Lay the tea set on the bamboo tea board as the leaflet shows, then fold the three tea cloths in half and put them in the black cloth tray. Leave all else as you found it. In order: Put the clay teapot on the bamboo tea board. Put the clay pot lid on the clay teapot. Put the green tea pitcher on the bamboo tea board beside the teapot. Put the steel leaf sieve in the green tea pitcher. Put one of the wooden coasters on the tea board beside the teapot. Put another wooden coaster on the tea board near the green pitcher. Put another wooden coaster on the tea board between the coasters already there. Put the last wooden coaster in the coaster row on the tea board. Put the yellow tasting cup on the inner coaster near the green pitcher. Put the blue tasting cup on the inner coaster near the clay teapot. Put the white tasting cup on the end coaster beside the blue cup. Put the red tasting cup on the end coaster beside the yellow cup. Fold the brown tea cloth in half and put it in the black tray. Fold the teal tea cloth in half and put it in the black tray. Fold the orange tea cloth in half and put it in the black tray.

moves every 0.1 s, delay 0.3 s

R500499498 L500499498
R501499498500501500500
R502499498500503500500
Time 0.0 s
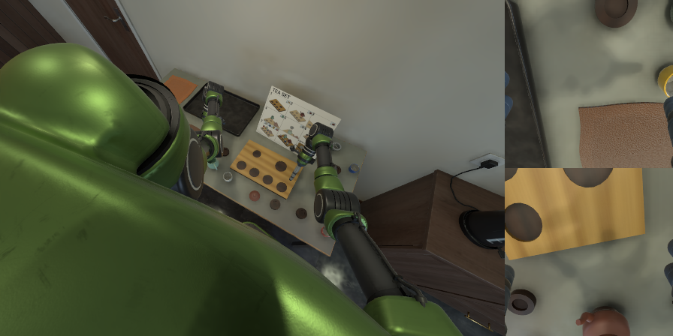C565 R562709341500600501560500580126t500425646i512574647m488574647e562630272 L445709402500600499440499420126t500575645i512426647m488426647e461637330 E537565

R503498497500507500500 L500498499
R505497495500512500500
R506497494500516500500
R507496493500519500500
R508496493501520500500
R508496493501521500500
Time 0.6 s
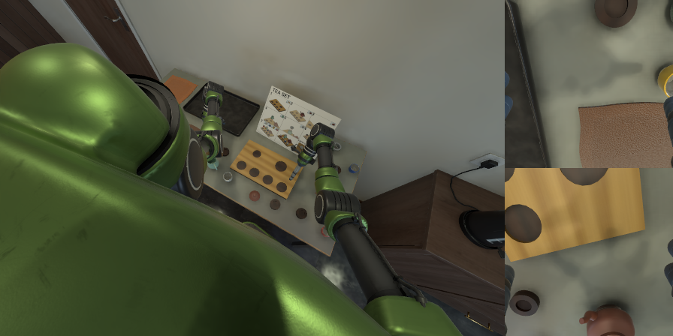C565 R562708340500600500566500575126t500425646i512574647m488574647e562631271 L445709402500600499440499420126t500575645i512426647m488426647e461637330 E537565

R509496493500521500500
R508497492500522500500
R509496493500522500500
R508497492500522500500
R508496493501521500500
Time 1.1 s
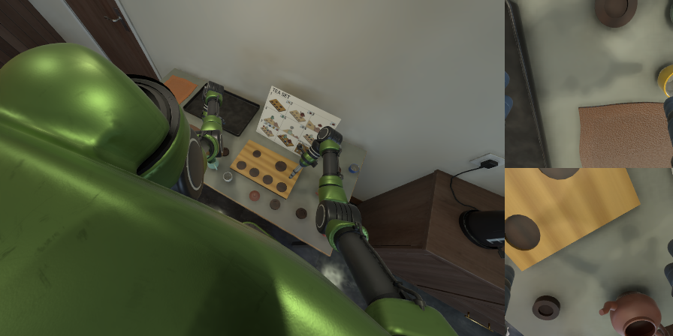C565 R566707338500600501584499554126t500425646i512574647m488574647e564636264 L445709402500600499440499420126t500575645i512426647m488426647e461637331 E537565

R508497493500521500500
R508497493500521500500
R508497493500521501500
R509497492501521500500
R509497493501522500500
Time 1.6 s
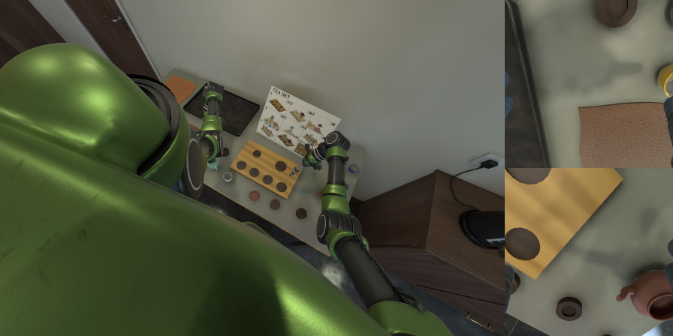C565 R569706336501600501597499525126t500425646i512574647m488574647e565641257 L445709402500600499440499420126t500575645i512426647m488426647e461637331 E537565

R510496492501522500500
R511496491500522500500
R513495489500521500500
R515494489500521500500
R516493488500521500500
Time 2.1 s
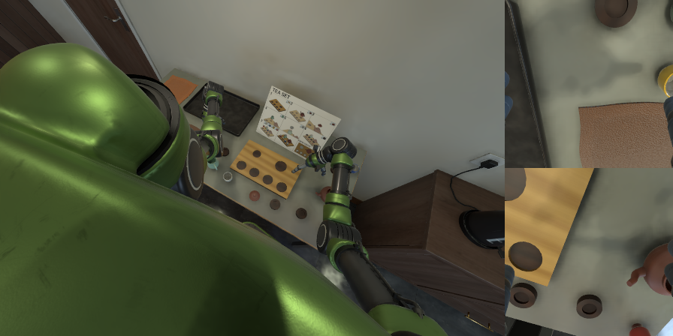C565 R573705334501600501600499494126t500425646i512574647m488574647e566645249 L445709402500600499440499420126t500575645i512426647m488426647e461637331 E537565

R516493488500521500500
R516493487500521500500
R517493487501522500500
R517493487501522500500
R516494487500522500500
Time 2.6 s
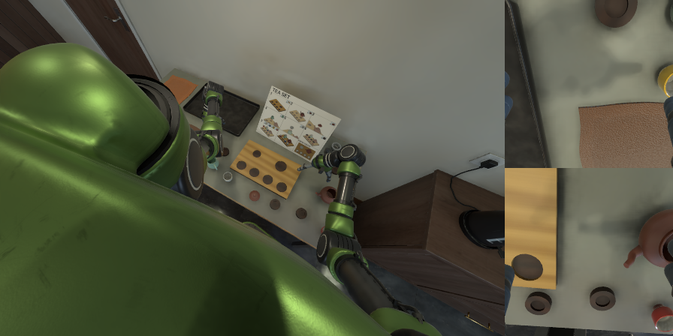C565 R578703330501600500594500467126t500425646i512574647m488574647e566649242 L445709402500600499440499420126t500575645i512426647m488426647e461637331 E537565

R516494487500521500500
R516494487500521500500
R517493487500521499500
R516493487500522499500
R516493487500522499500
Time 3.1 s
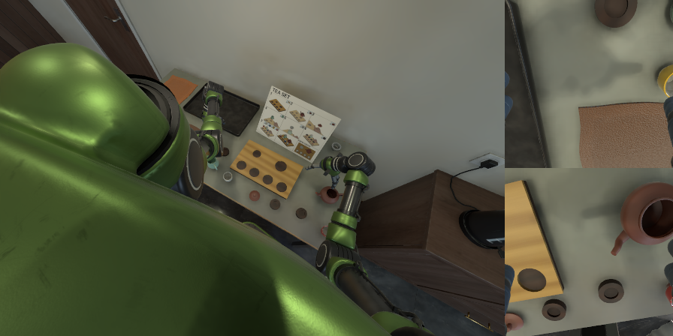C565 R586700325500600500577500437126t500425646i512574647m488574647e565652235 L445709402500600499440499420126t500575645i512426647m488426647e461637331 E537565

R516494487500521500500
R517494487500521500500
R517494487500521500500
R516494487500521500500
R515494488500519500500
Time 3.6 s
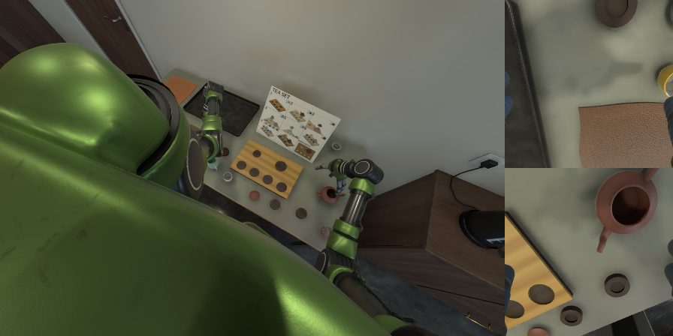C565 R593698320501600500554499416126t500425646i512574647m488574647e564654228 L445709402500600499440499420126t500575645i512426647m488426647e461637331 E537565

R512494490500516500500
R509496492500511499500
R505497495500507499500
hold
hold
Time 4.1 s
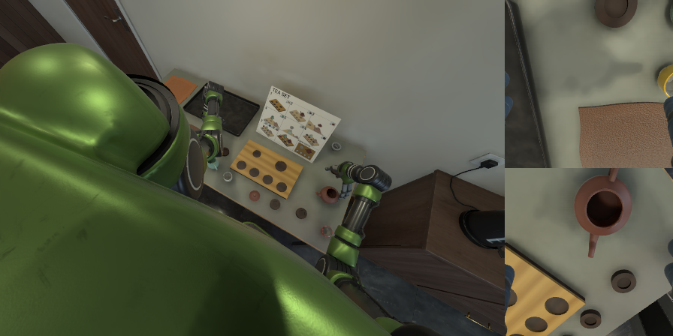C565 R599695316500600500528499404126t500425646i512574647m488574647e563655224 L445709402500600499440499420126t500575645i512426647m488426647e461637331 E537565

hold
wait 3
R501499497
hold
hold
hold
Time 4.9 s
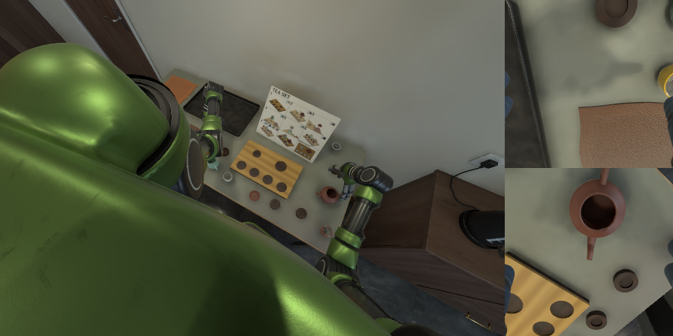C565 R600695315501600499522499403126t500425646i512574647m488574647e562655223 L445709402500600499440499420126t500575645i512426647m488426647e461637331 E537565

R500500499
R501504498501498500500
R502509497501496500500
R506519496500491500500
R509528495500487500500
R511536494500483500500
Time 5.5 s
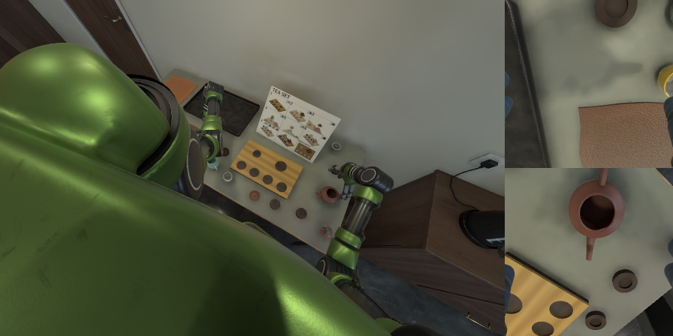C565 R600695315501600500523499403126t500425646i512574647m488574647e562655223 L445709402500600499440499420126t500575645i512426647m488426647e461637331 E537565

R512540494501482501500
R511542494501483501500
R510543494501485500500
R507543495500489500500
R504542497500493500500
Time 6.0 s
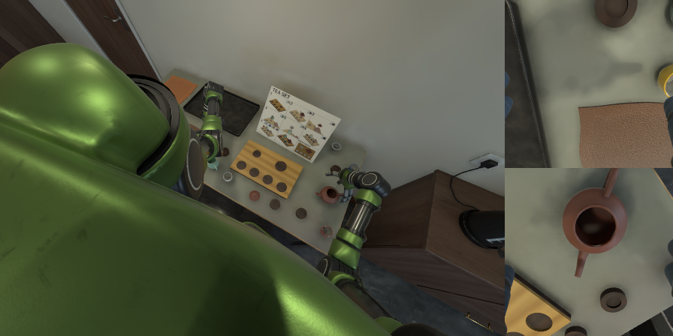C565 R604707313501600500540499408126t500425646i512574647m488574647e564654224 L445709402500600499440499420126t500575645i512426647m488426647e461637331 E537565

R502540498
R500538499
R501530499
R501521499
R500511499
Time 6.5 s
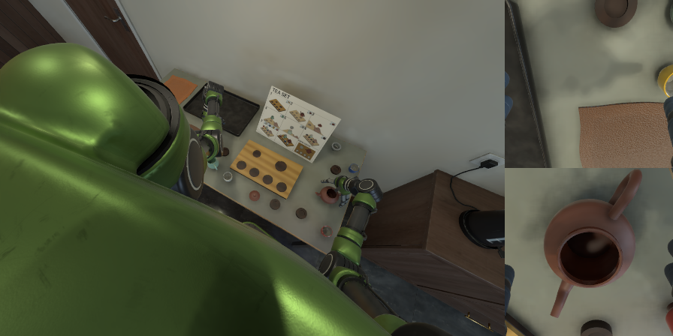C565 R606725312500600500554500416126t500425646i512574647m488574647e567653227 L445709402500600499440499420126t500575645i512426647m488426647e461637331 E537565

hold
hold
hold
R501500497t500504500i500496500m500496500
R502500497t500509500i500491500m500491500
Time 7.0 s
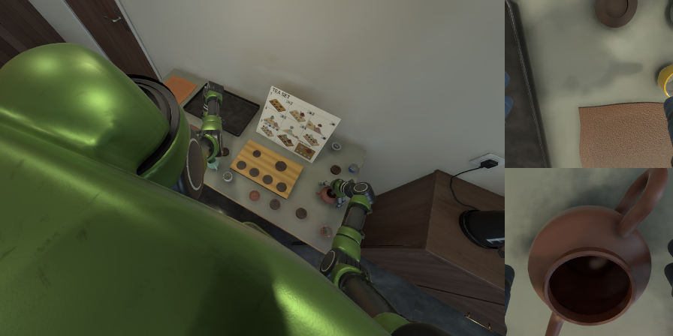C565 R607733312500600500554500416126t500425646i512574647m488574647e569653229 L445709402500600499440499420126t500575645i512426647m488426647e461637331 E537565

Rt500505501i500499500m500499500
R501499498t500507502i500495501m500495501
Rt500504500i500496500m500496500
Rt500502499i500496500m500496500
Rt500501498i500498499m500498499
Rt500499499i500501499m500501499
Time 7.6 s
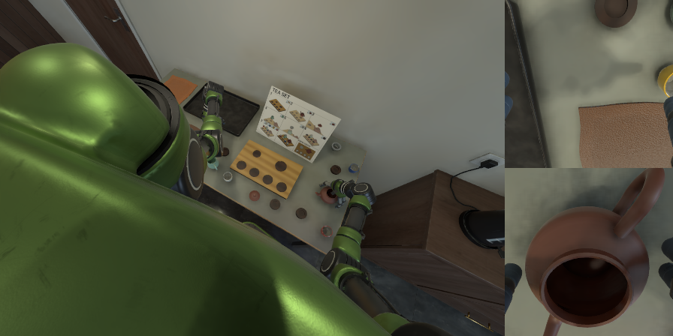C565 R607734312500600500554500416120t500432647i512569647m488569647e569653229 L445709402500600499440499420126t500575645i512426647m488426647e461637331 E537565

Rt500506502i500495501m500495501
Rt500502500i500498500m500498500
Rt500505501i500496501m500496501
Rt500510501i500493501m500493501
Rt500498499i500502499m500502499
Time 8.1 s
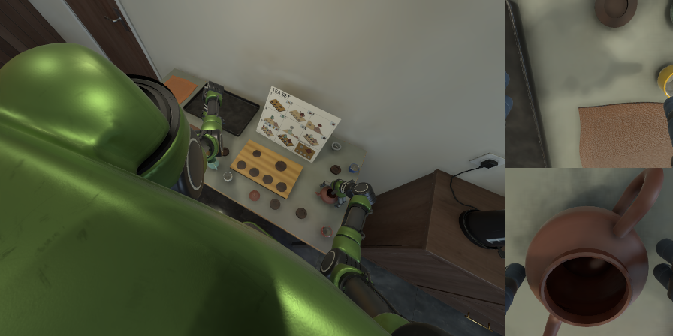C565 R607733312500600500554500416109t500437646i512563647m488563647e569653229 L445709402500600499440499420126t500575645i512426647m488426647e461637331 E537565

Rt500502500i500498500m500498500
Rt500506500i500496500m500496500
Rt500515501i500488501m500488501
Rt500515501i500488501m500488501
Rt500510500i500491500m500491500
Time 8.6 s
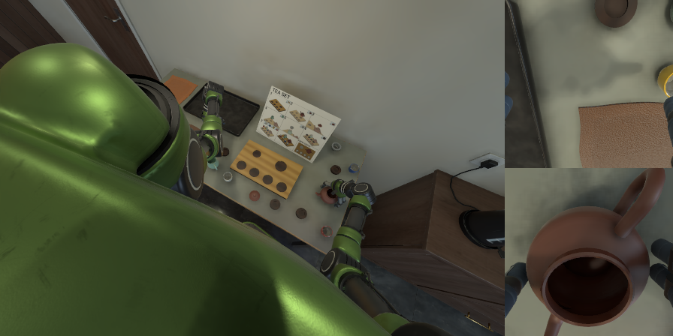C565 R607733312500600500554500416102t500441646i512560647m488560647e569653229 L445709402500600499440499420126t500575645i512426647m488426647e461637331 E537565

Rt500513499i500489500m500489500
hold
Rt500515499i500488500m500488500
hold
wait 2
R500496499
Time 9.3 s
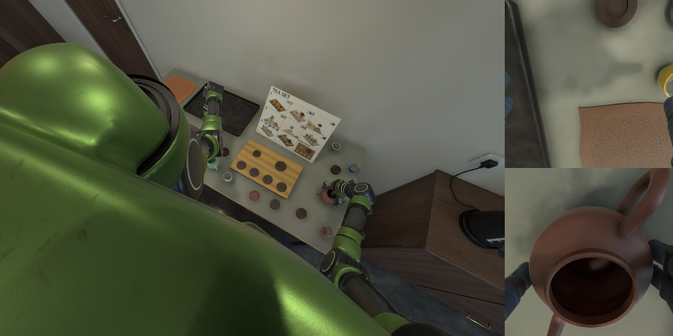C565 R607734312500600500554500416090t500447646i512554647m488554647e569653229 L445709402500600499440499420126t500575645i512426647m488426647e461637331 E537565

R500492499
R500485499
R499479498
R496473496500501500500
R492470494500503500500
R486472491500505500500
R481476487500508500500
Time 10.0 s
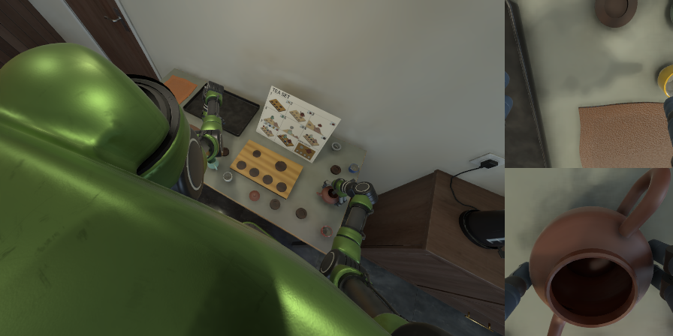C565 R607730312501600500554500416090t500447646i512555647m488554647e568653228 L445709402500600499440499420126t500575645i512426647m488426647e461637331 E537565

R479480486500508500500
R480484486500508500500
R484488489500506500500
R489492491
R495495495500502500500
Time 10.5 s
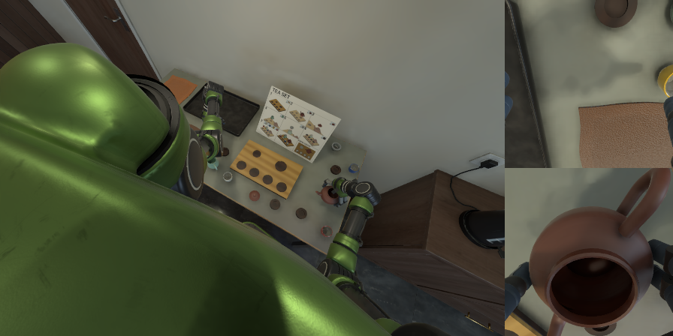C565 R601719308501600500547500412090t500447646i512555647m488554647e562655220 L445709402500600499440499420126t500575645i512426647m488426647e461637331 E537565

hold
hold
hold
B501503501
B504511504
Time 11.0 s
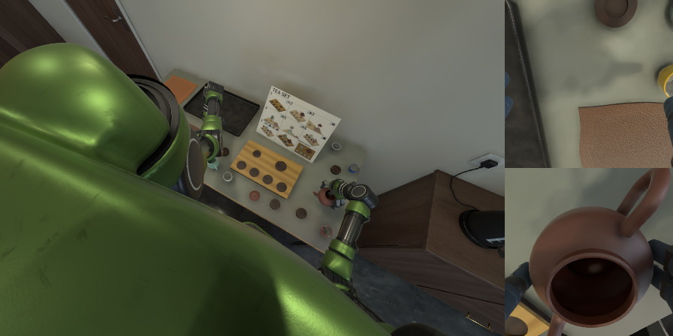C565 R597716306501600500542500409090t500447646i512555647m488554647e558656216 L445709402500600499440499420126t500575645i512426647m488426647e461637331 E537565

B508524508
B512536512
B516547516
B518553518
B519557519
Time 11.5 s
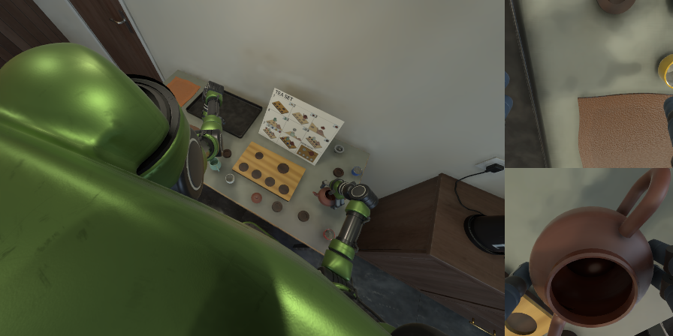C565 R596716307500600501542500409090t500447646i512555647m488554647e558656217 L444707403499600500440500420126t500575645i512426647m488426647e461637332 E537565

B519557519
B518554519
B515547517
B512538513
B509527509
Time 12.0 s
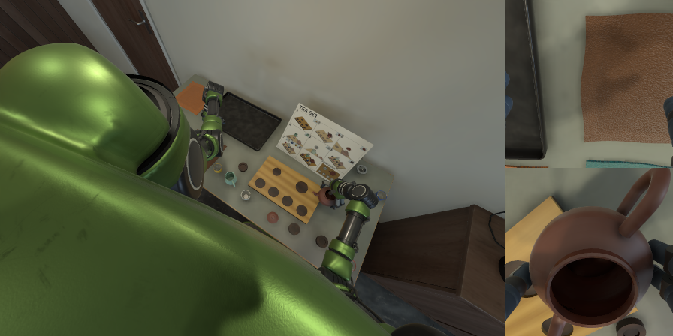C565 R597716305501600500542499409090t500447646i512555647m488554647e560656212 L445709402500600499440499420126t500575645i512426647m488426647e464637328 E537565

B505514505
hold
R502499496
hold
hold
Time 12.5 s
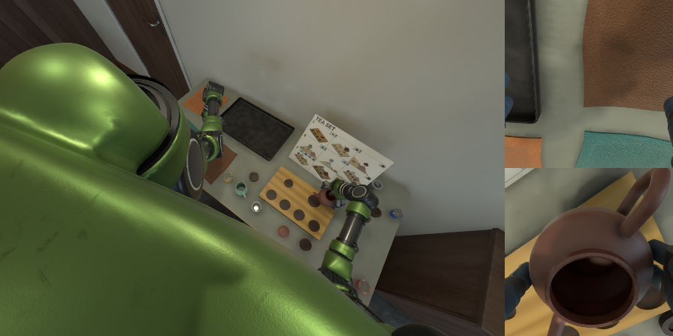C566 R598716304501600500542499409090t500447646i512555647m488554647e560656213 L446709401500600499440499420126t500575645i512426647m488426647e463637328 E537565

hold
hold
hold
hold
hold
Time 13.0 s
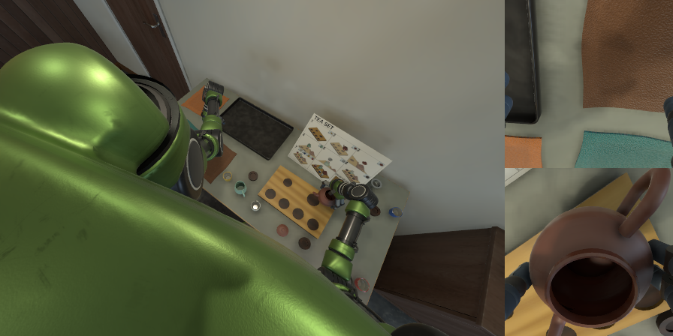C565 R597716306501600500542500409090t500447646i512555647m488554647e558656216 L445708402500600499440499420126t500575645i512426647m488426647e461637332 E537565

R499499498500502500500
R497500499500504500500
R494501500500507500500
R492502500500510500500
R490503500501514500500
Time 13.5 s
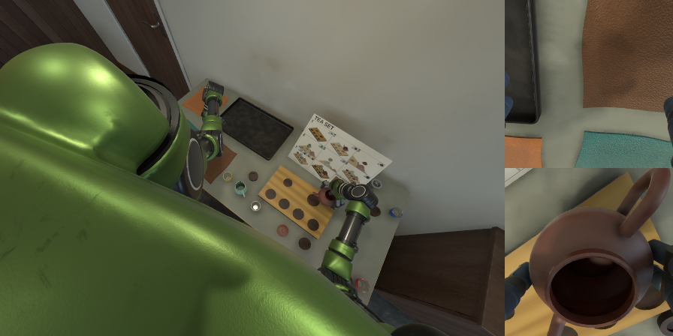C565 R597716306501600500541500409090t500447646i512555647m488554647e558656216 L445708402500600499440499420126t500575645i512426647m488426647e461637331 E537565

R488503499501516500500
R487503499501517500500
R486503499501517500500
R486504500500517500500
R486504501500517500500
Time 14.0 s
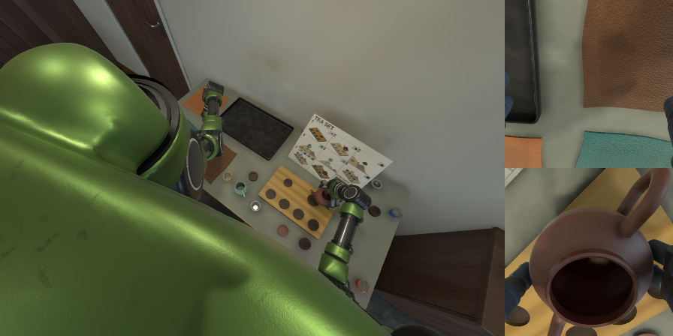C565 R593718306501600500525500403090t500447646i512555647m488554647e556656213 L445709402500600499440499420126t500575645i512426647m488426647e461637331 E537565

R488506500500515500500
R490509499501513500500
R493513498501510500500
R495515499
R498514499500503499500
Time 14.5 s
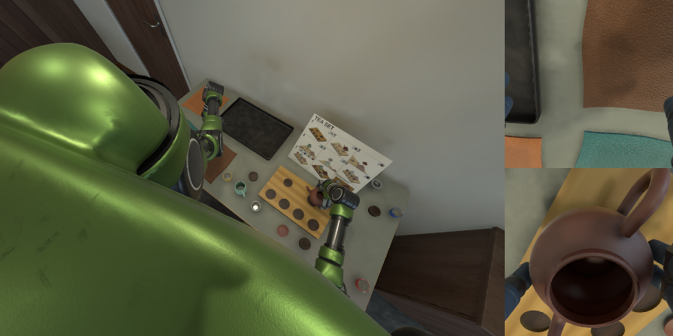C565 R588720306501600500501500400090t500447646i512555647m488554647e554657209 L445709402500600499440499420126t500575645i512426647m488426647e461637331 E537565

R499511499
R500506499 L500499499
hold
hold
hold
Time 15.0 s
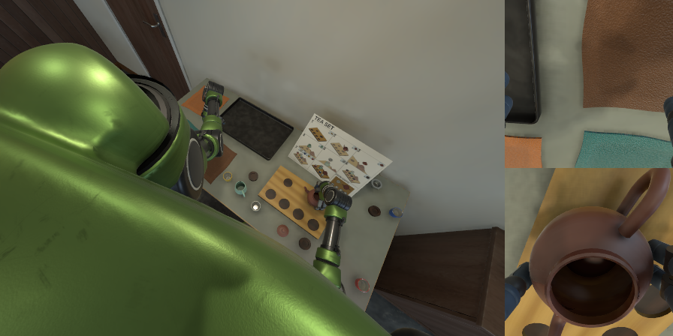C565 R586726306501600500494500400090t500447646i512555647m488554647e553657208 L445709402500600499440499420126t500575645i512426647m488426647e461637331 E537565

hold
R500500499
R500502499
R500503499
R500503499
R500503498
R500503498
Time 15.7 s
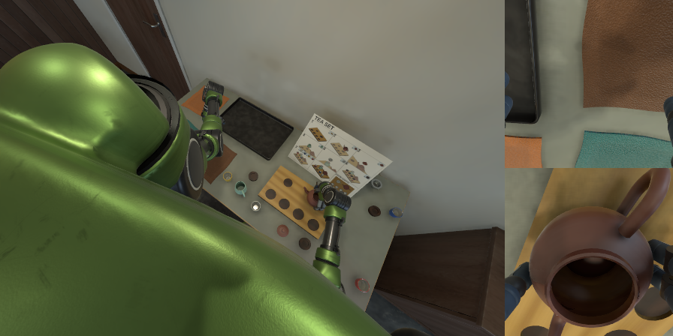C565 R586727306502600500494500400090t500447646i512555647m488554647e553657208 L445709402500600499440499420126t500575645i512426647m488426647e461637331 E537565

R500503498
R500502498
R500501499
R500501499
hold
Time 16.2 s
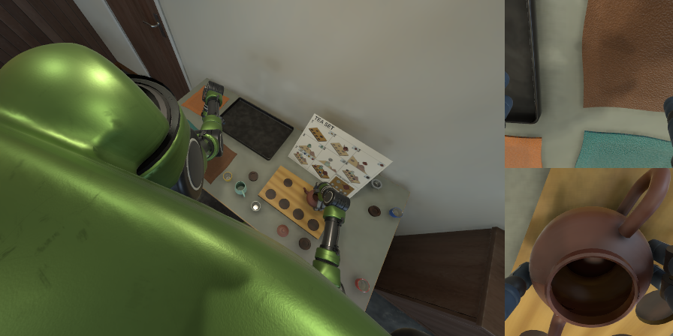C565 R586729306502600500494500400090t500447646i512555647m488554647e553657208 L445709402500600499440499420126t500575645i512426647m488426647e461637331 E537565

hold
R501500498
hold
R501501499
R500501499
hold
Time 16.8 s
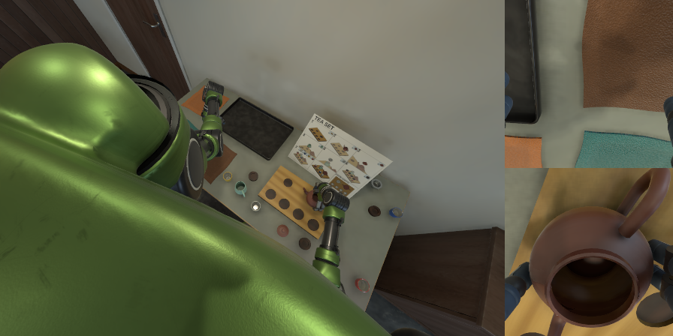C565 R586729306502600500494500400090t500447646i512555647m488554647e554657209 L445709402500600499440499420126t500575645i512426647m488426647e461637331 E537565

R500501499
R500499499
hold
hold
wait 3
Rt500510500i500492500m500492500
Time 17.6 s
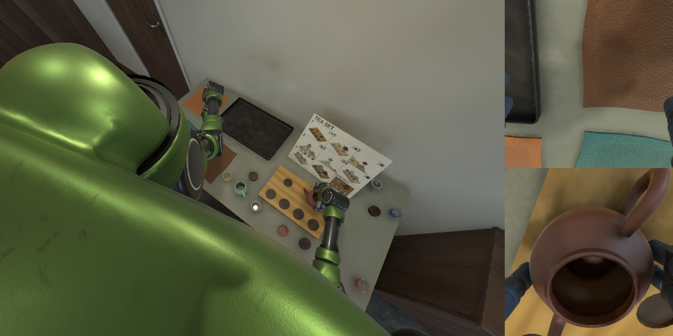C565 R586730306502600500494500400090t500447646i512555647m488555647e554657209 L445709402500600499440499420126t500575645i512426647m488426647e461637331 E537565

R500500499t500503500i500498500m500498500
Rt500499500i500501500m500501500
Rt500498500i500502500m500502500
Rt500498500i500502500m500502500
hold
Rt500495500i500504500m500504500
Rt500492500i500506500m500505500
Ri500504500m500504500
hold
Rt500495500i500504500m500504500
Rt500494500i500506500m500506500
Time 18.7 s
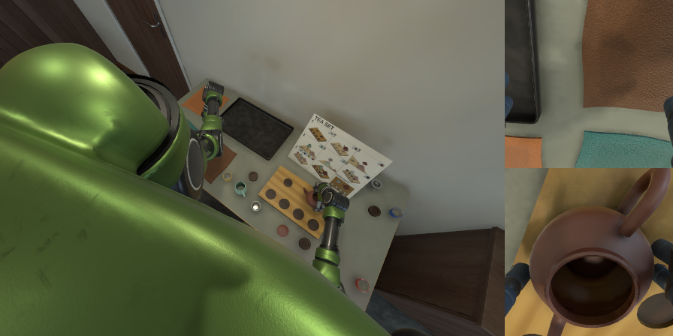C565 R586730306502600500494500400104t500440645i512561647m488561647e554657209 L445709402500600499440499420126t500575645i512426647m488426647e461637331 E537565

hold
hold
R500498499
R500495499
R500489499m500501500
R500480499500500501500
